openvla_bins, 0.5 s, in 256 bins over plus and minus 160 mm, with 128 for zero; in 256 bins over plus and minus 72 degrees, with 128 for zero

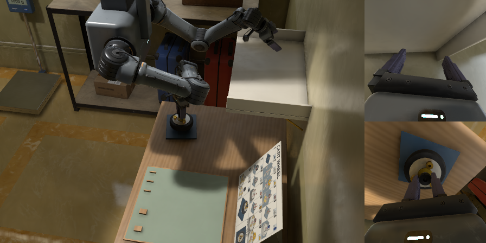R -5 -39 2017, 2 73 69, -45 -61 66, 31. L 441 -383 1841, 66 32 68, -5 -88 47, 94. Base. Camera 1459, -2 -73 -69

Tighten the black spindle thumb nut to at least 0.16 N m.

128 128 128 128 128 128 113 128 128 128 128 128 128 255 128 128 128
